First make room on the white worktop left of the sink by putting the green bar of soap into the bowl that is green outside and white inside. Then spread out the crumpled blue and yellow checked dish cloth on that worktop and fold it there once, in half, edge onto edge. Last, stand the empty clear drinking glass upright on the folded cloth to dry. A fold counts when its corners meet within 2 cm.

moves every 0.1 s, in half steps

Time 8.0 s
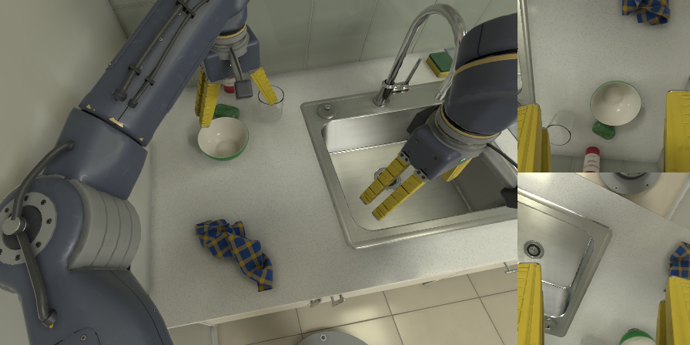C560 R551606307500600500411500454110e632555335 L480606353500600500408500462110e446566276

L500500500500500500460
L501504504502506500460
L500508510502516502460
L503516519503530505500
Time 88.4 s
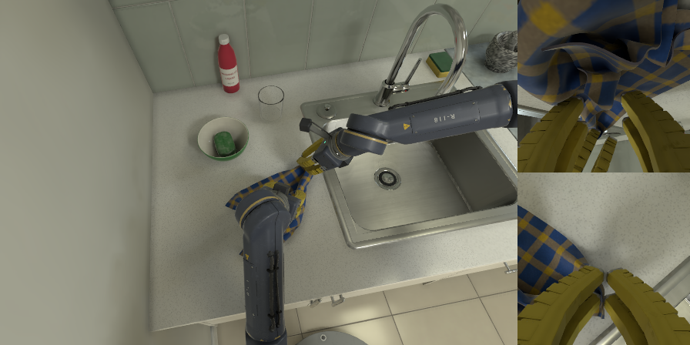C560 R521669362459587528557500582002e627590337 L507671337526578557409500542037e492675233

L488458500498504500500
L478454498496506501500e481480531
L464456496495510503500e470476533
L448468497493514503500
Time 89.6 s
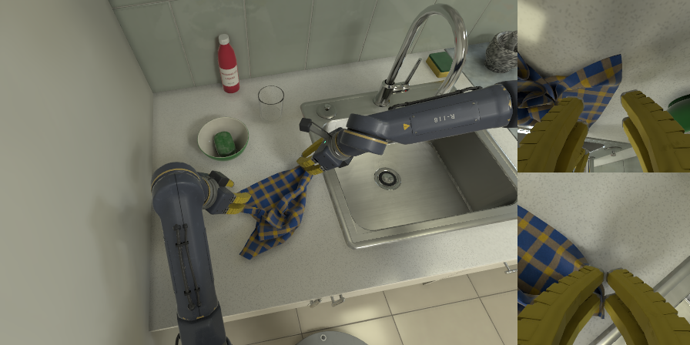C560 R521669362459587528557500582002e627590337 L472665335534586538425501566037e465662242

L488508498500502502500
hold
hold
hold
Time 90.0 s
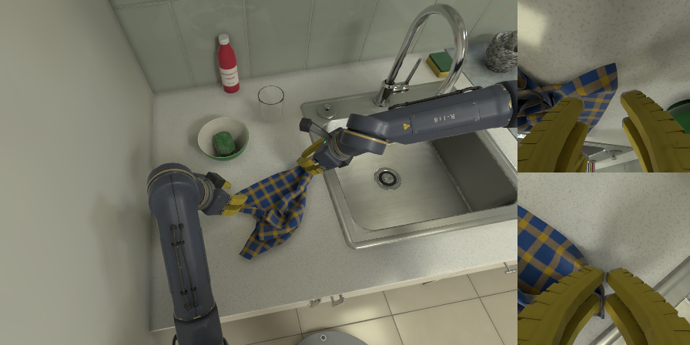C560 R521669362459587528557500582002e627590337 L471666335534587537425501566037e464662241

L505504507500496500497
L508512512500494500500
L510518514500492502500
L510522514500490502500
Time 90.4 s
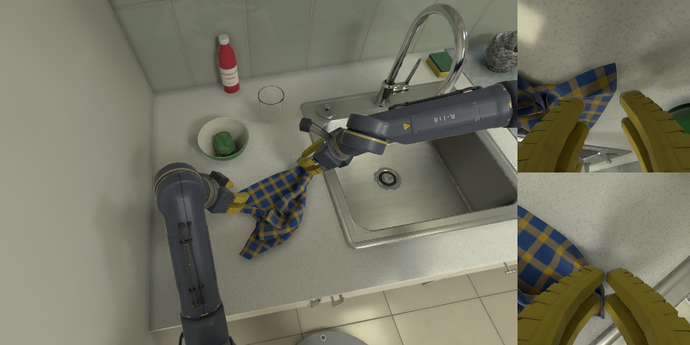C560 R521670362459587528557500582002e627590337 L472669337532587538423500563036e467663242

L509524510502492500500
L503526505502494500500e522514491
L498522498e516512490
L497518495500498500500
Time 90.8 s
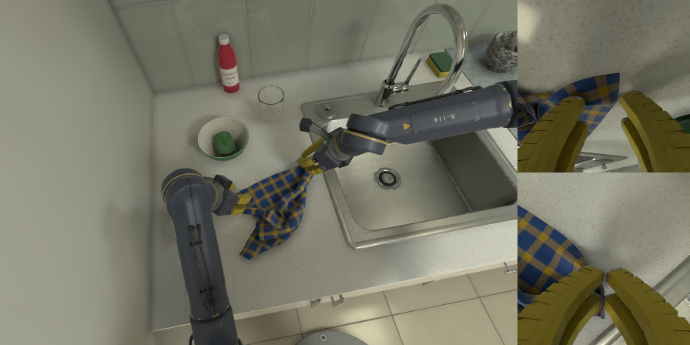C560 R521669362459587528557500582002e627590337 L473674338530587540420500560036e471665241

L495516493
L495512495
hold
hold
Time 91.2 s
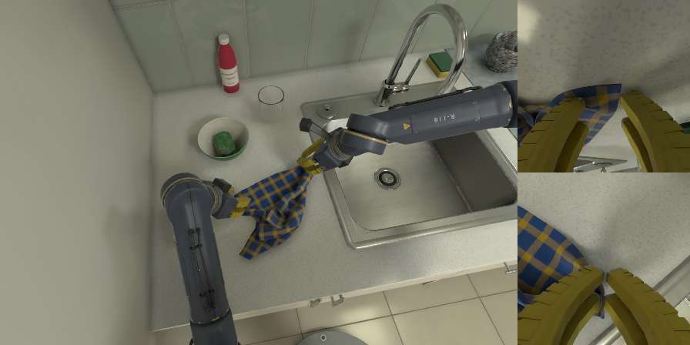C560 R521669362459587528557500582002e627590337 L472676337530587540420500559036e471666239

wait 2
L500502500
L502504500
L502506502
L502508502
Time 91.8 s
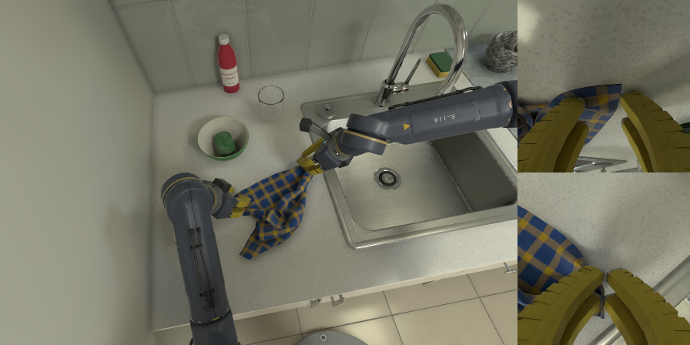C560 R521669362459587528557500582002e627590337 L472676337530587540420500559036e471666239

L502508502500500500464
L502506500
hold
hold
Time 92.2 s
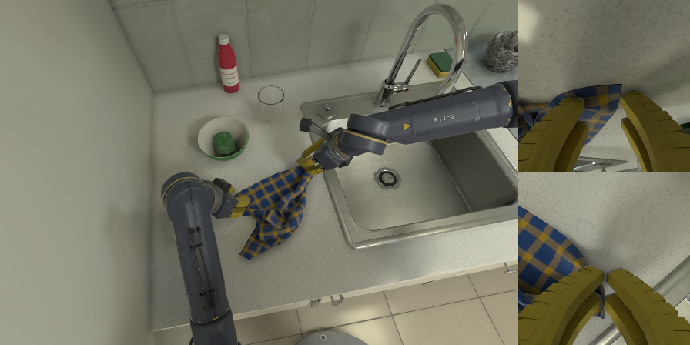C560 R521669362459587528557500582002e627590337 L472676337530587540420500559035e471666239

hold
hold
hold
L500506500
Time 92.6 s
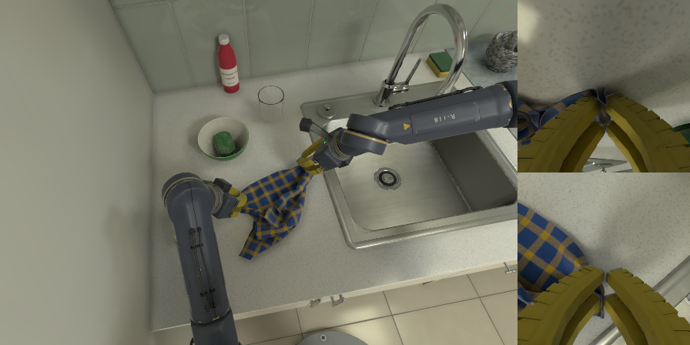C560 R521669362459587528557500582002e627590337 L473677337530587540420500559001e471666239

hold
L502506500
hold
L502506500
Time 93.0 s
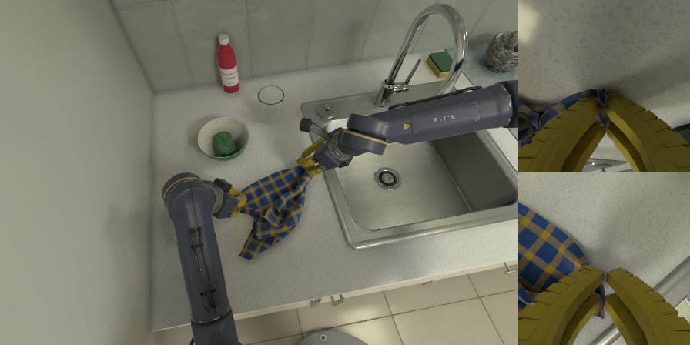C560 R521669362459587528557500582002e627590337 L473677337530587540419500559000e471666239

hold
L502508502
hold
L502506500
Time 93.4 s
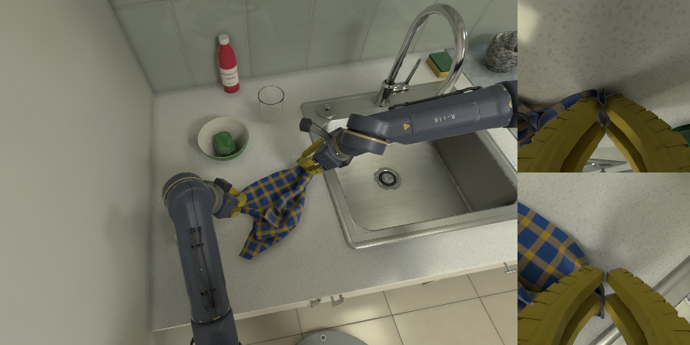C560 R521669362459587528557500582002e627590337 L473677337530587540419500559000e471666239

hold
hold
R500490502502496500500 L500492502506504503500
R498476500504490501500 L497476504511508506500
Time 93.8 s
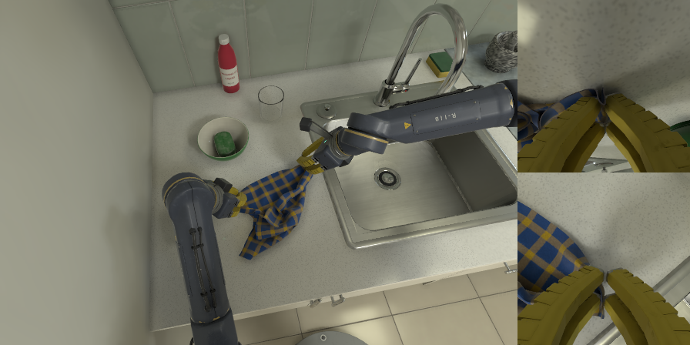C560 R521668362458586528555499583002e627590337 L472676338529586541421497561000e471666239

R498462498506486501500 L495454503517514509500
R498450498506482501500 L495436505520518512500e485490506
R498442500506478501500 L491426507522520514500e484488510
R496436499508474501500 L488422508526522516500e480486509
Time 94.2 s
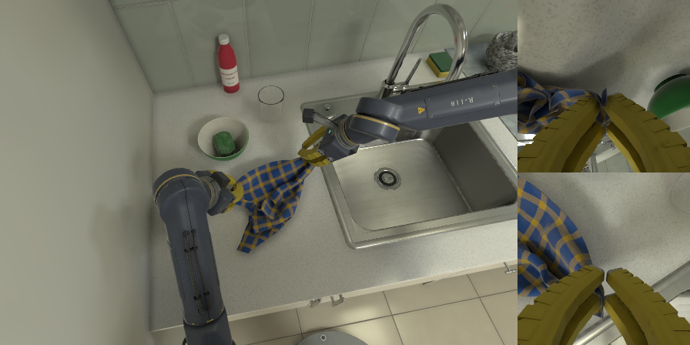C560 R521659361454585527545496589002e630583337 L471664339527583549429483568000e468664240

R494432497510474500500 L486418510527522519500e478484510
R492426499512474498500 L487416514529522521500e482482513
R490422500513474496500 L485414518531522521500e483482515
R488420500513472496500 L483412519533522524500e483482515
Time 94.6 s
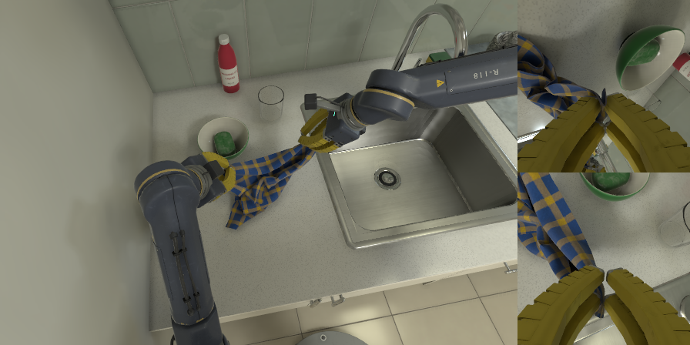C560 R519640361450583525524486596002e632572337 L468643342524573564448454572000e464660243

R486418500513472496500 L481412519533520524500e483480515
R486418500515474494500 L481414519531518523500e485480516
R486418500515476494500 L483414517529516521500e485476520
R488420500515478494500 L485416516525514518500e482472521
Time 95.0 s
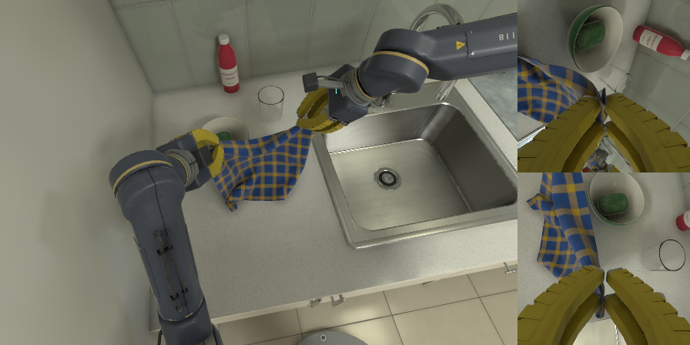C560 R516623361448582524504474597002e631560336 L464624346521562575467432565000e460655247

R490420500515480494500 L485418516521512518500e482470523
R488420498515482492500 L486420514520510515500e484466526
R488424498515484492500 L486426512516508513500e484468524
R490432498513486494500 L486434512514506513500e484468522
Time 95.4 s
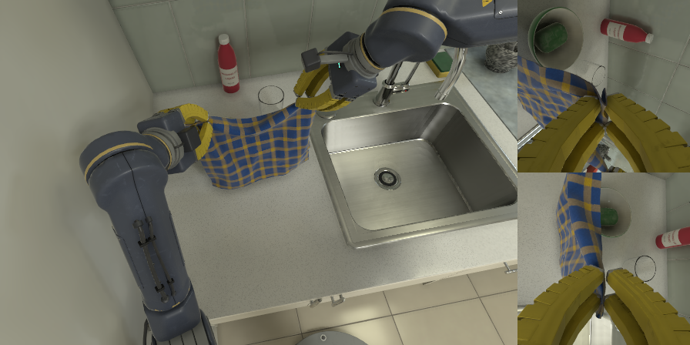C560 R513606360449582527490463592002e629548334 L461607349520554582480421558000e456648252

R494448501511490496500 L490448511512504510500e489476516
R496462501507492497500 L495464507509502506500e494484511
R498480502504496499500 L495480503506502503500e497492506
R498494500
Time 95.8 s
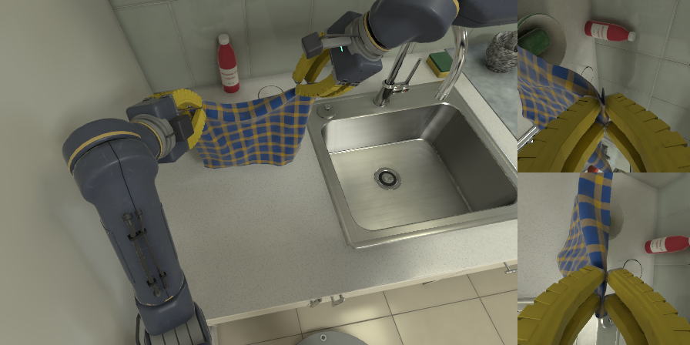C560 R513599361449581528485459590002e628543332 L459601350519551584485417554000e454644255

hold
hold
hold
hold
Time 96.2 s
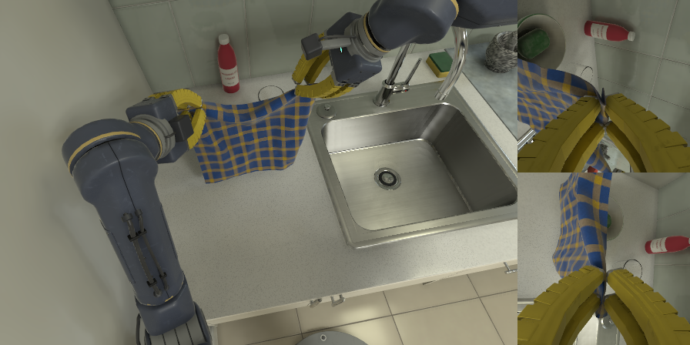C560 R513599361449581528485459590002e628543332 L459601350519551584485417553000e454644255

hold
hold
hold
hold
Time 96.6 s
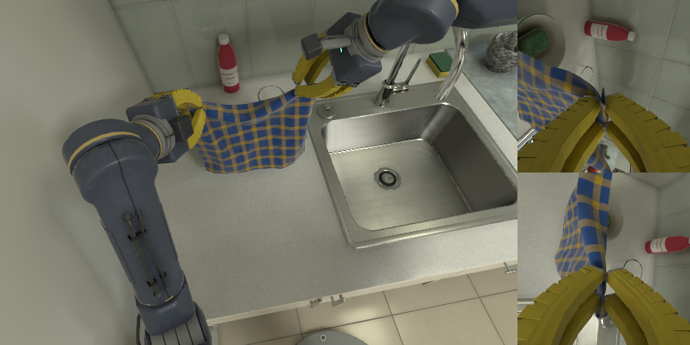C560 R513599361449581528485459590002e628543332 L459601350519551584485417553000e454644255

hold
hold
hold
hold
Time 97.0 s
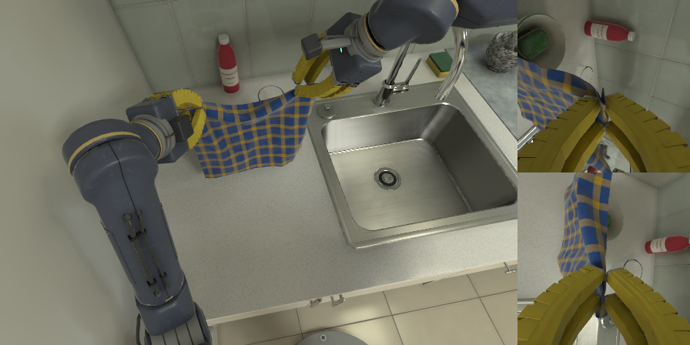C560 R513599361449581528485459590002e628543332 L459601350519551584485417553000e454644255

hold
hold
hold
hold
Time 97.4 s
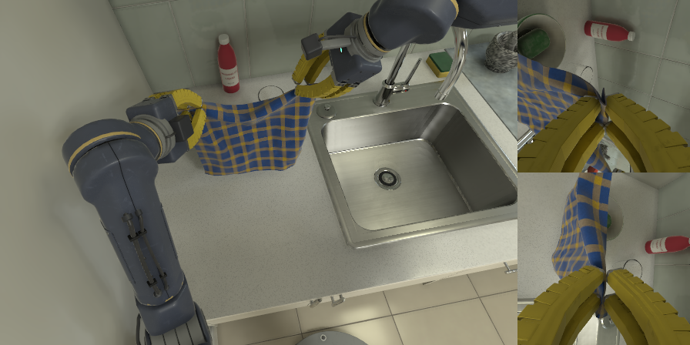C560 R513599361449581528485459590002e628543332 L459601350519551584485417553000e454644255

hold
hold
hold
hold
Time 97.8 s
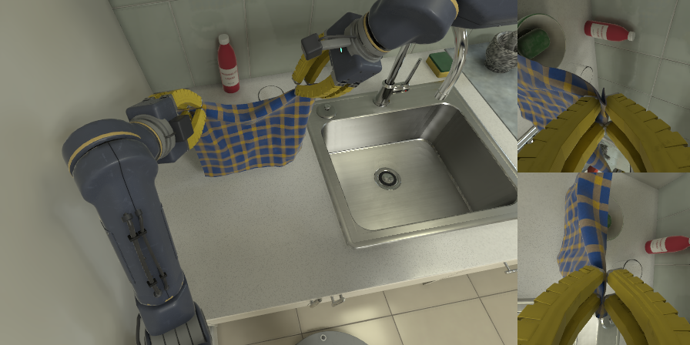C560 R513599361449581528485459590002e628543332 L459601350519551584485417553000e454644255

hold
hold
hold
hold
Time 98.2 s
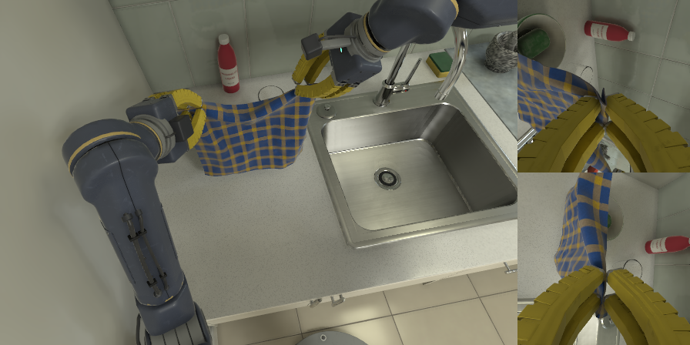C560 R513599361449581528485459590002e628543332 L459601350519551584485417553000e454644255

hold
hold
hold
hold
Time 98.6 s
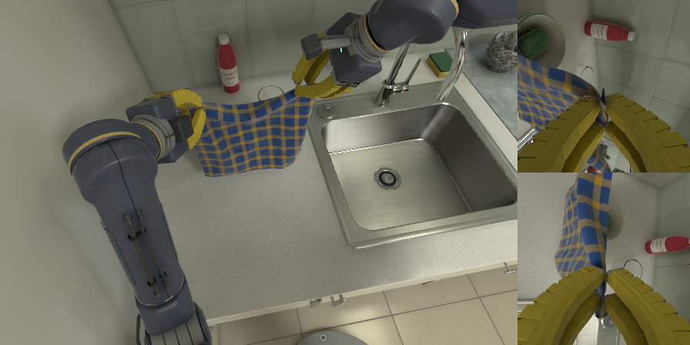C560 R513599361449581528485459590002e628543332 L459601350519551584485417553000e454644255

hold
hold
hold
hold
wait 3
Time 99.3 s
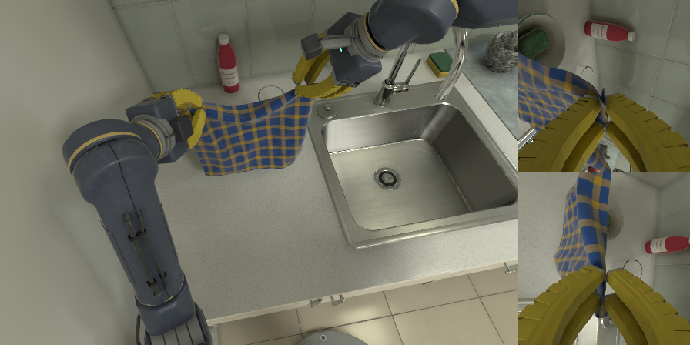C560 R513599361449581528485459590002e628543332 L459601350519551584485417553000e454644255

hold
hold
hold
hold
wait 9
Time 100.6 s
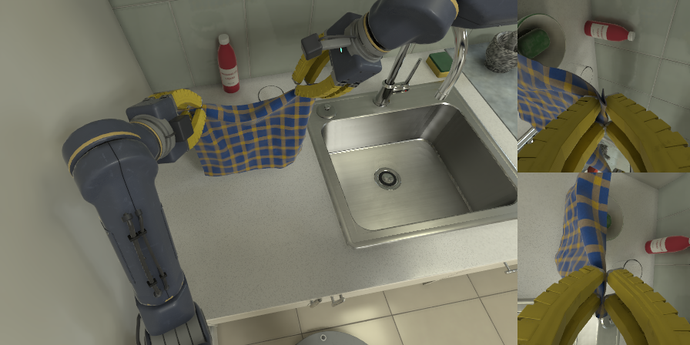C560 R513599361449581528485459590002e628543332 L459601350519551584485417553000e454644255

R501514496 L501514494498500500500
R502530490 L502530488
R503548480498500498500 L504544478e511536471
R507558469499500496500 L505552468e515546462
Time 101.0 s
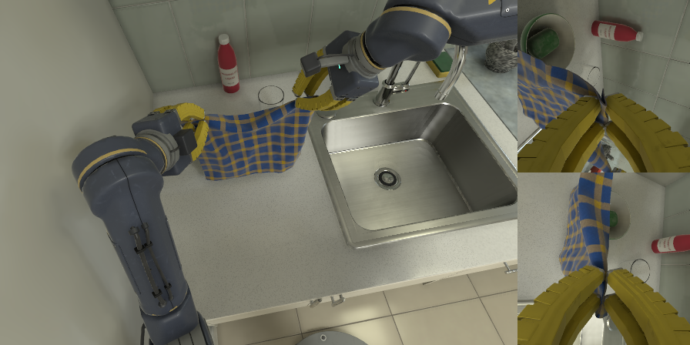C560 R513607357450582528485460590002e628545333 L460608346519551584485417554000e455648251

R508560453499502494500 L508558455498500500500e510550451
R510560441499504492500 L508558442496498499500e506550442
R509558433500504488500 L511556435e503550436
R510556431498504488500 L512554431496500499500e501548431
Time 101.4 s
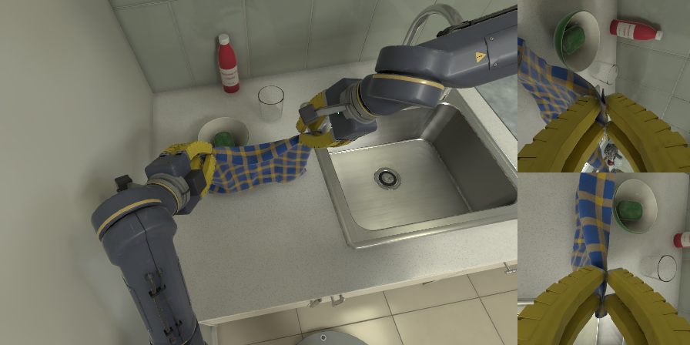C560 R515620344456585529485461591002e625547334 L462620334519552583484418555000e457660239

R510554431498506486500 L510554431e504544430
R512556431500506486500 L512556431496502499500e506544428
R511560433502506486500 L511560433494502499500e508540426
R511564437502506488500 L511562437494500499500e510538427
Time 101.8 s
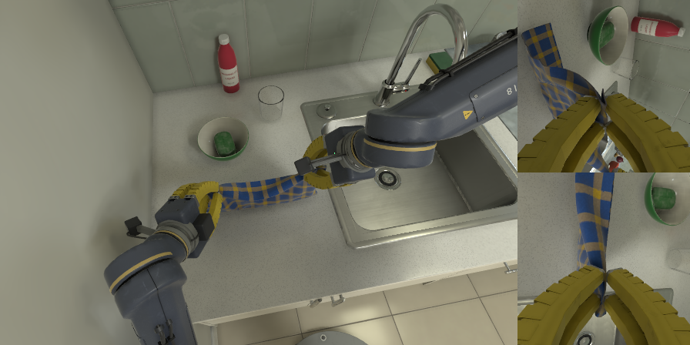C560 R518630332465588531485461591002e617548335 L465631321519554582484420557000e459669223

R508566439502506488500 L510564439492500499500e515536425
R508566439504504488500 L510564441492502499500e517532426
R508568441504504487500 L510566441492502499500e521530424
R510568441506506487500 L510566441492500499500e525528425
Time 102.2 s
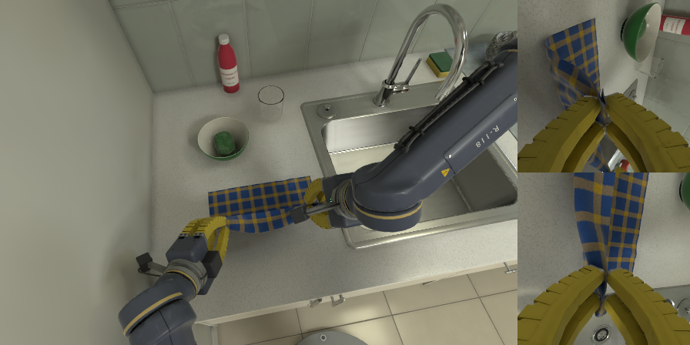C560 R520647317475590536485460590002e603553336 L467647306520559578483423562000e463677207

R510566441506506489500 L510566441490500498500e527526423
R510566441506506489500 L510566441490500498500e527522423
R508566441504506488500 L510564443490500498500e529518424
R508564439506504491500 L510560441490500498500e527514425
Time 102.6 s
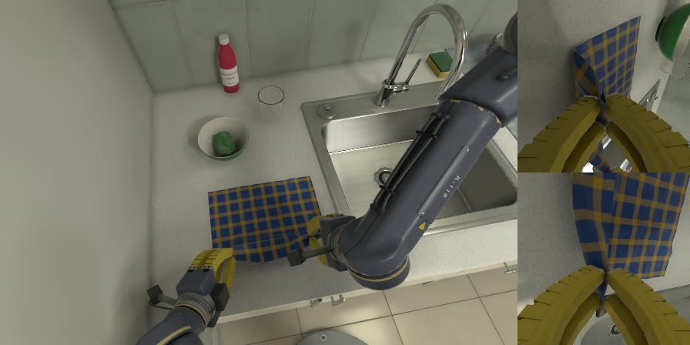C560 R522661304483590541486457589002e585561334 L470661293521564574482428567000e470682190

R510556439505502493500 L510554441488500498500e518508430
R510548443505502495500 L510548443488500498500e511502437
R508536455505502497500 L508536455488500498500e502500452
R506524465504500499500 L506524466490500498500e497498469
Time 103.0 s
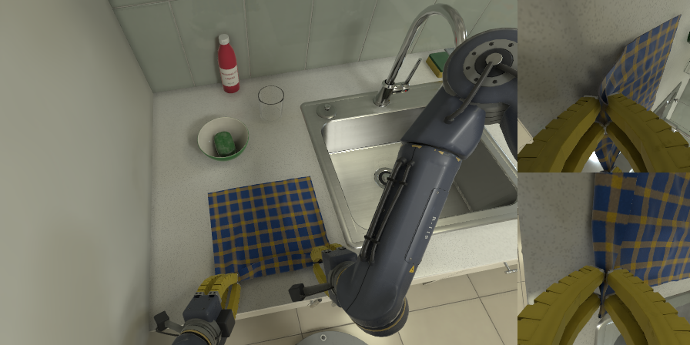C560 R524671293486588545486454587002e570570329 L472670282521569569481434572000e474683176

R503512482 L503512482
L501504494498502500500
hold
R500500500
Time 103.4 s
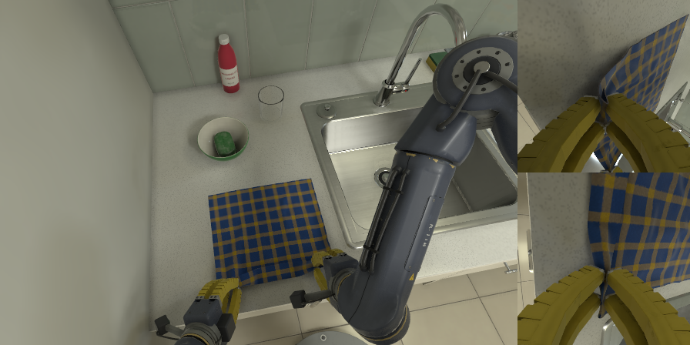C560 R525672291486588545485453587002e567572328 L472671281522570568481435573000e473683174

hold
hold
hold
hold
hold
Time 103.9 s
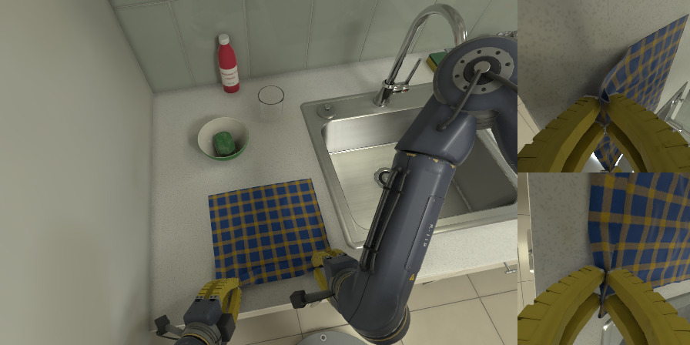C560 R525672291486588545485453587002e567572328 L472671281522570568481435573000e473683174

hold
hold
hold
hold
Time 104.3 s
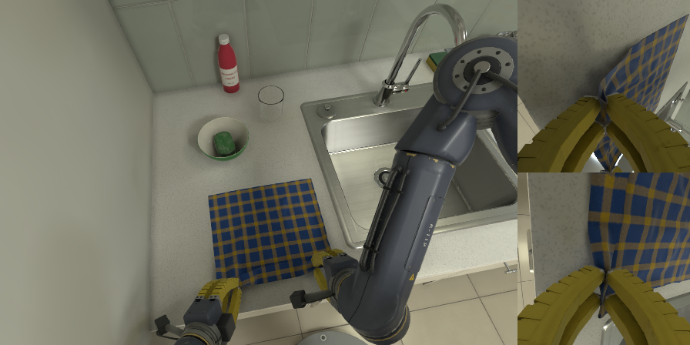C560 R525672291486588545485453587002e567572328 L472671281522570568481435573000e473683174

hold
hold
hold
hold
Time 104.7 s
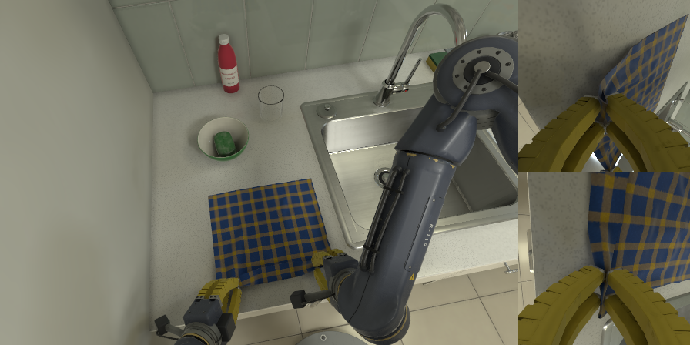C560 R525672291486588545485453587002e567572328 L472671281522570568481435573000e473683174

hold
hold
hold
hold
hold
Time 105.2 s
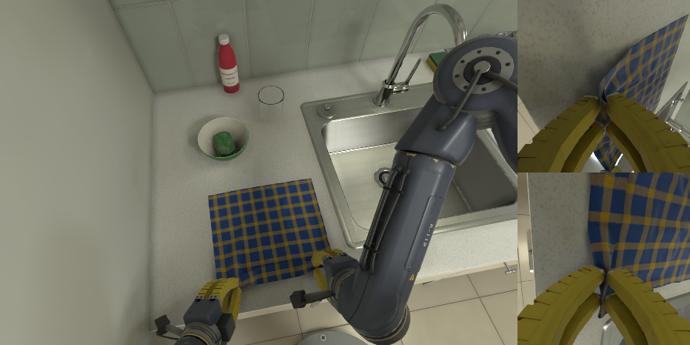C560 R525672291486588545485453587002e567572328 L472671281522570568481435573000e473683174

hold
hold
hold
hold
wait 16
